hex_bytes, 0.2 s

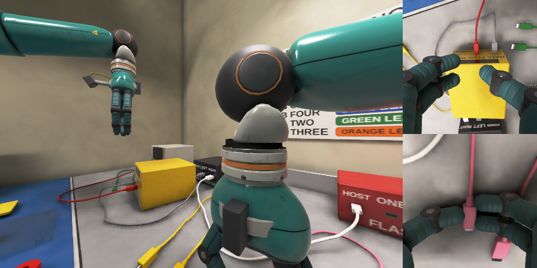R 51 188 134, 0 100 0, 77 0 -64, 8, tips 0 -14 128, 12 12 130, -12 11 130. L -206 -13 353, 3 100 -8, -44 9 89, 20, tips 0 19 145, 12 -18 146, -12 -18 146. Base. Head 36 0. Camera 187, 0 0 100, 100 0 0

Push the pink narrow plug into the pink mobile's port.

8008017DA800800800FFF800800800800800800800800800800800800800800800D7A800800800800800800800800800800800800800800
